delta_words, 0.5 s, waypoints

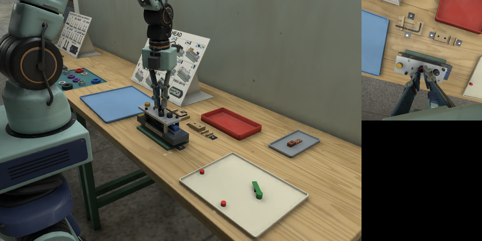R -63 403 945, 0 100 0, 93 0 -37, 12. Base. Camera 522, 0 45 90, 100 -1 0

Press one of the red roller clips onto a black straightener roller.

R down 1 near 1 open 15 B500500500
